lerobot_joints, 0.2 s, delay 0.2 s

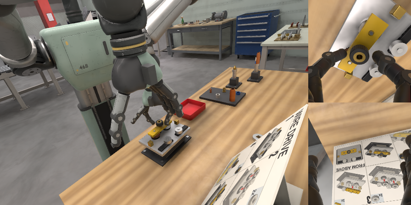R joints 121 4 -119 61 -84 40 52, 627 -70 296, 0 0 -100, 0 100 0, 126, tips 0 -75 145, 23 74 147, 0 74 147, -23 74 147. L joints 114 22 -118 121 -63 10 44, 423 87 117, 0 0 -100, 79 61 0, 38, tips 0 29 145, 23 -102 129, 0 -27 147, -23 -103 129. Torso joints 761. Base. Camera 897 -206 497, -76 46 -46, 58 79 -17
{"right_j1.pos": 121.4, "right_j2.pos": 3.6, "right_j3.pos": -118.7, "right_j4.pos": 61.1, "right_j5.pos": -83.8, "right_j6.pos": 39.6, "right_j7.pos": 51.6, "right_grip.pos": 100, "right_thumb_x.pos": 0.0, "right_thumb_y.pos": -75.3, "right_thumb_z.pos": 145.1, "right_index_x.pos": 23.0, "right_index_y.pos": 73.6, "right_index_z.pos": 146.7, "right_middle_x.pos": 0.0, "right_middle_y.pos": 73.6, "right_middle_z.pos": 146.7, "right_ring_x.pos": -23.0, "right_ring_y.pos": 73.6, "right_ring_z.pos": 146.7, "left_j1.pos": 114.4, "left_j2.pos": 22.1, "left_j3.pos": -118.3, "left_j4.pos": 121.3, "left_j5.pos": -62.9, "left_j6.pos": 10.0, "left_j7.pos": 43.5, "left_grip.pos": 30, "left_thumb_x.pos": 0.0, "left_thumb_y.pos": 28.9, "left_thumb_z.pos": 145.3, "left_index_x.pos": 23.0, "left_index_y.pos": -102.2, "left_index_z.pos": 129.5, "left_middle_x.pos": 0.0, "left_middle_y.pos": -27.2, "left_middle_z.pos": 146.6, "left_ring_x.pos": -23.0, "left_ring_y.pos": -102.8, "left_ring_z.pos": 128.8, "t1.pos": 761.3, "forward.pos": 0.0, "left.pos": 0.0, "turn_left.pos": 0.0}

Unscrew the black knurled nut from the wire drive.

{"right_j1.pos": 121.4, "right_j2.pos": 3.6, "right_j3.pos": -118.7, "right_j4.pos": 61.1, "right_j5.pos": -83.8, "right_j6.pos": 39.6, "right_j7.pos": 51.6, "right_grip.pos": 100, "right_thumb_x.pos": 0.0, "right_thumb_y.pos": -75.3, "right_thumb_z.pos": 145.1, "right_index_x.pos": 23.0, "right_index_y.pos": 73.6, "right_index_z.pos": 146.8, "right_middle_x.pos": 0.0, "right_middle_y.pos": 73.6, "right_middle_z.pos": 146.8, "right_ring_x.pos": -23.0, "right_ring_y.pos": 73.6, "right_ring_z.pos": 146.8, "left_j1.pos": 117.3, "left_j2.pos": 20.8, "left_j3.pos": -121.8, "left_j4.pos": 121.7, "left_j5.pos": -58.9, "left_j6.pos": 11.0, "left_j7.pos": -4.0, "left_grip.pos": 30, "left_thumb_x.pos": 0.0, "left_thumb_y.pos": 29.2, "left_thumb_z.pos": 144.8, "left_index_x.pos": 23.0, "left_index_y.pos": -102.5, "left_index_z.pos": 129.2, "left_middle_x.pos": 0.0, "left_middle_y.pos": -27.5, "left_middle_z.pos": 146.8, "left_ring_x.pos": -23.0, "left_ring_y.pos": -102.8, "left_ring_z.pos": 128.9, "t1.pos": 761.2, "forward.pos": 0.0, "left.pos": 0.0, "turn_left.pos": 0.0}
